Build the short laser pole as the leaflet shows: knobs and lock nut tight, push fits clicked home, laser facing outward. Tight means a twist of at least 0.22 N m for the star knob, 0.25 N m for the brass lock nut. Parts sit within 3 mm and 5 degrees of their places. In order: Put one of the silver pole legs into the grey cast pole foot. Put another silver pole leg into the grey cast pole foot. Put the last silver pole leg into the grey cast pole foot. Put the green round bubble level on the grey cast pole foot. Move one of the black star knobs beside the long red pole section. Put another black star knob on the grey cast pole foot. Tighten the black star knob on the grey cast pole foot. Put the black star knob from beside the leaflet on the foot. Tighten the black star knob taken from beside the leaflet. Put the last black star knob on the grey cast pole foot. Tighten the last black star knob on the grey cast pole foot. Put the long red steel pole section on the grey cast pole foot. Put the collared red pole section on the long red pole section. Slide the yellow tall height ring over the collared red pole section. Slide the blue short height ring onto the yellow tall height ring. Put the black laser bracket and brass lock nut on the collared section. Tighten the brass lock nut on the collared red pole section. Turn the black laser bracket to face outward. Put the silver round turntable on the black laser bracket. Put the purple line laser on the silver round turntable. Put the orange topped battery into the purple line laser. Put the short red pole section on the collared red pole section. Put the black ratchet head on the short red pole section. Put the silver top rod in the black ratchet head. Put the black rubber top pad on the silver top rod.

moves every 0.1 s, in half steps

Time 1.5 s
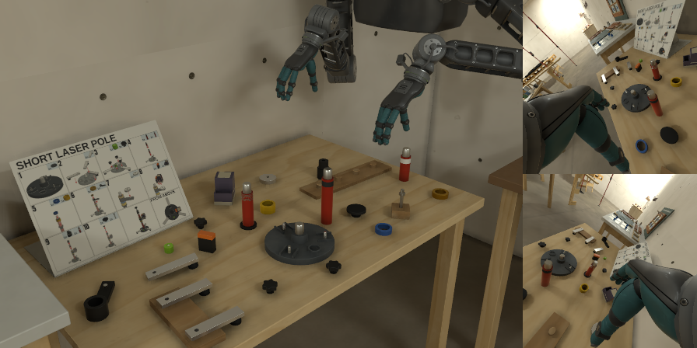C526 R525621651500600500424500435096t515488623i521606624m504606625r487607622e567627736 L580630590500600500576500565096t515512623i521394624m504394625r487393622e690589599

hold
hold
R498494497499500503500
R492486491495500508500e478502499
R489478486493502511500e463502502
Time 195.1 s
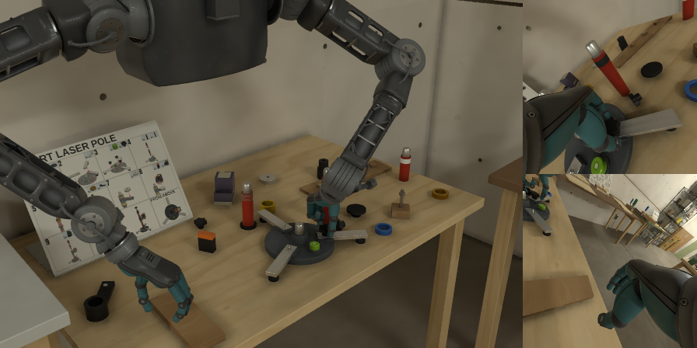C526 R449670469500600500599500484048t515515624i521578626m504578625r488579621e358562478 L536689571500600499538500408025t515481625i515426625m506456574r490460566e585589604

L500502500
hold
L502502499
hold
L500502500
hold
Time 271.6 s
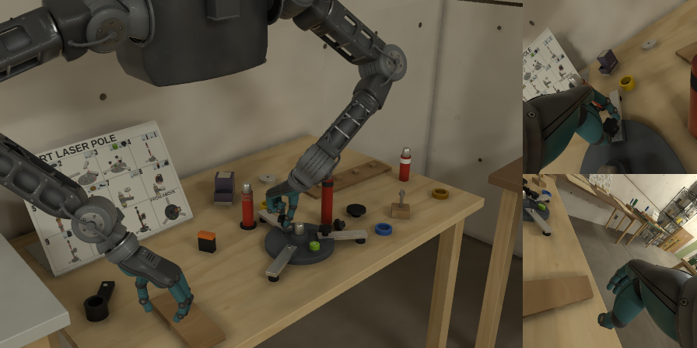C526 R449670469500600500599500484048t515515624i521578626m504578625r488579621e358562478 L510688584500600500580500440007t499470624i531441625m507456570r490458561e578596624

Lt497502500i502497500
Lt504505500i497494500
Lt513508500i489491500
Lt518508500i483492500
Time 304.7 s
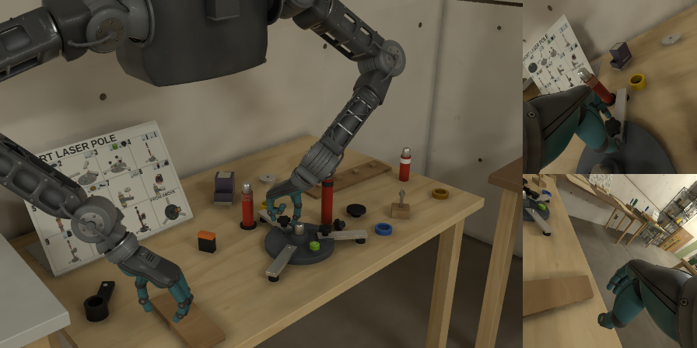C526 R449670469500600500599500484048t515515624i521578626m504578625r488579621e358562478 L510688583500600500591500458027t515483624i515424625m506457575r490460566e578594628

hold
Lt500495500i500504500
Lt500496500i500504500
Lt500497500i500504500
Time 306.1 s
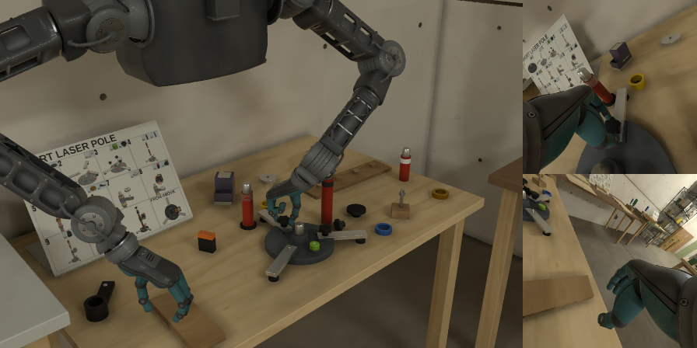C526 R449670469500600500599500484048t515515624i521578626m504578625r488579621e358562478 L510688583500600500590500457014t515475624i515434625m506457569r490460561e578594628

L500498500500516500500m500500497r500499497
L500498500500518500500
L500500500500520500500m500500497r500499497
L500500500500520500500
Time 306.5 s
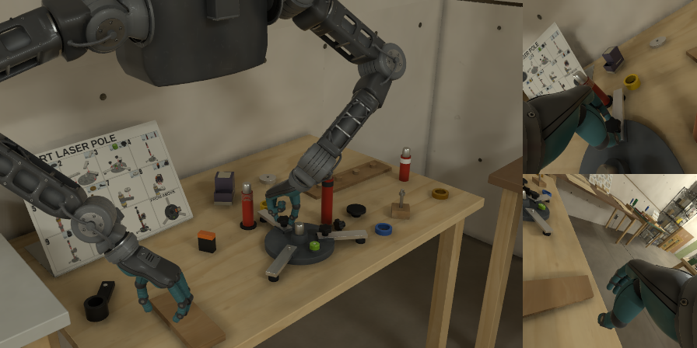C526 R449670469500600500599500484048t515515624i521578626m504578625r488579621e358562478 L510688583500600500584500445014t518474624i515433625m506457566r490458558e578595625

L500500500500518500500
L500500500500518500500t497482495m500499498r500499499
L501500502500516500500
L501500502502512499500t494482495m500499499r500499499
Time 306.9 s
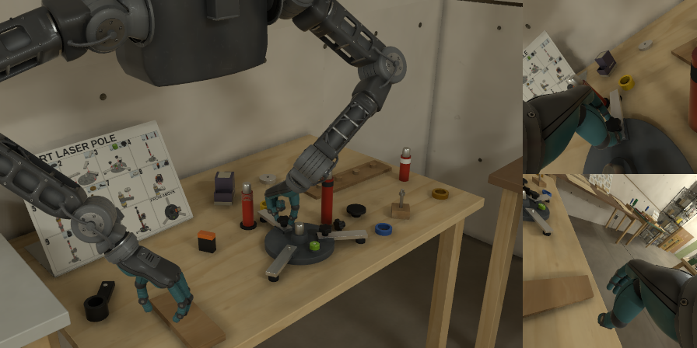C526 R449670469500600500599500484048t515515624i521578626m504578625r488579621e358562478 L509688583500600499576499435014t520474624i515433625m506456563r490457556e577597622

L501500502502508499500
L501500502501508502500
L501500502501508502500
L501500502500508500500t492482495
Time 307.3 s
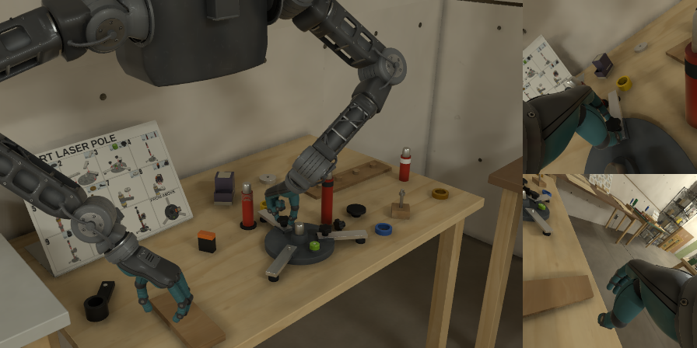C526 R449670469500600500599500484048t515515624i521578626m504578625r488579621e358562478 L509688583500600500573500431015t520474624i515433625m506455563r490457556e577597620

L501500502500508500500
L501500502500508500500
L501500502500508500500
L501500502500508500500t491482494
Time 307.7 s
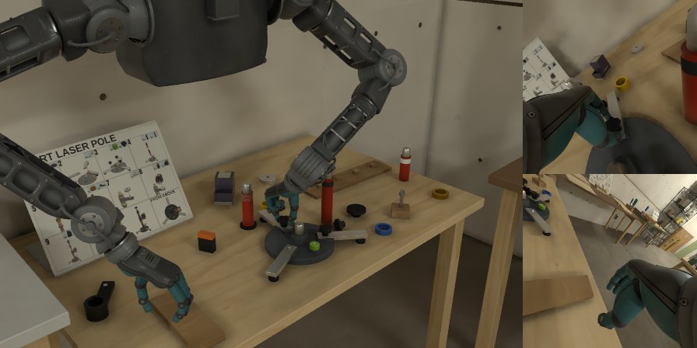C526 R449670469500600500599500484048t515515624i521578626m504578625r488579621e358562478 L509688583500600500569500428014t520474624i515433625m506455563r490457556e577598620

L501500502500508500500
L501500502502508499500
L499500503502508499500
L500500500500498500500t490483494i504519494
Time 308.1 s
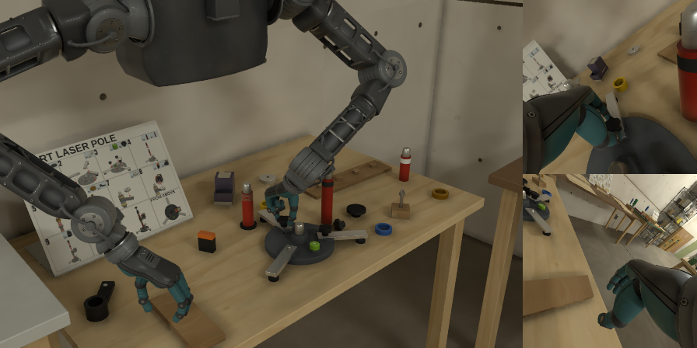C526 R449670469500600500599500484048t515515624i521578626m504578625r488579621e358562478 L510688583500600500566500425014t519474624i515433625m506455563r490457556e577598618

hold
hold
L500500500
hold
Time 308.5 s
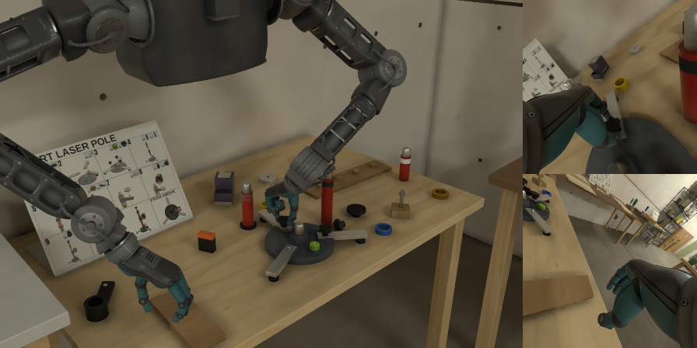C526 R449670469500600500599500484048t515515624i521578626m504578625r488579621e358562478 L510688583500600500568500427015t518474624i515433625m506455563r490457556e577598619

Lt495491498i502510498
Lt501500500i500500501
Lt500502500i500498500
Lt499504500i500496500
Lt498507500i500494499m500501503r500501502
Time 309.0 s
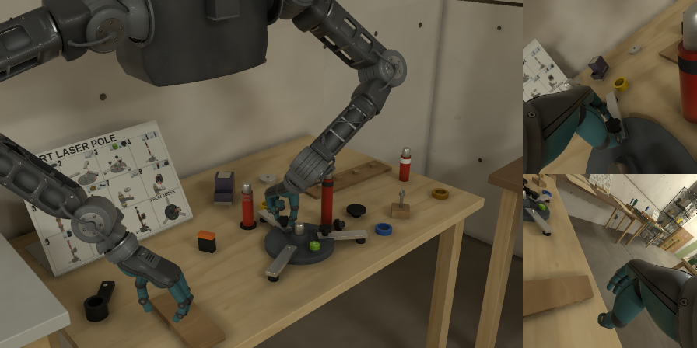C526 R449670469500600500599500484048t515515624i521578626m504578625r488579621e358562478 L510688583500600500568500427020t519477624i515429625m506455563r490457556e577598619

Lt497507500i500494500m500500506r500502506
Lt497504500m500501507r500503507
Lm500500506r500502506
Lm500500505r500500504
